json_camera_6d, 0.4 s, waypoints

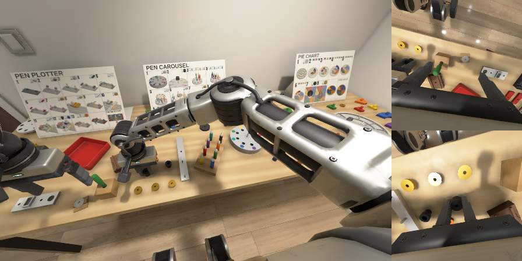R -189 158 500, 0 71 71, -98 15 -15, 25. L -351 145 345, 0 71 71, -98 15 -15, 110. Base. Head -12 45. Camera 1269, 0 -71 -71
{"right": {"position": [-0.189, 0.158, 0.500], "rotation": [0.208, 0.692, -0.691, -0.978, 0.146, -0.148], "gripper": 0.025}, "left": {"position": [-0.351, 0.145, 0.345], "rotation": [0.209, 0.693, -0.690, -0.978, 0.148, -0.147], "gripper": 0.110}, "base": [0.000, 0.000, 0.000], "head": [-0.210, 0.787]}

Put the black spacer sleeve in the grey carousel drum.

{"right": {"position": [-0.181, 0.100, 0.447], "rotation": [0.208, 0.693, -0.691, -0.978, 0.145, -0.148], "gripper": 0.000}, "left": {"position": [-0.351, 0.145, 0.345], "rotation": [0.209, 0.693, -0.690, -0.978, 0.148, -0.147], "gripper": 0.110}, "base": [0.000, 0.000, 0.000], "head": [-0.209, 0.787]}
